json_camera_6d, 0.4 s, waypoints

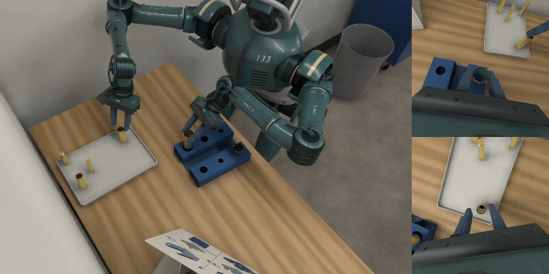R -286 -42 1237, -18 79 58, -92 -35 19, 38. L -56 -8 1215, -60 70 38, -52 -71 48, 33. Base. Camera 1099, 4 -57 -82
{"right": {"position": [-0.286, -0.042, 1.237], "rotation": [-0.354, 0.500, -0.791, -0.917, -0.351, 0.189], "gripper": 0.038}, "left": {"position": [-0.056, -0.008, 1.215], "rotation": [-0.604, -0.089, -0.792, -0.520, -0.710, 0.475], "gripper": 0.033}, "base": [0.000, 0.000, 0.000]}

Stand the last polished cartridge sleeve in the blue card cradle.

{"right": {"position": [-0.286, -0.040, 1.239], "rotation": [-0.353, 0.500, -0.791, -0.917, -0.351, 0.188], "gripper": 0.038}, "left": {"position": [-0.057, -0.006, 1.214], "rotation": [-0.604, -0.089, -0.792, -0.519, -0.710, 0.475], "gripper": 0.025}, "base": [0.000, 0.000, 0.000]}
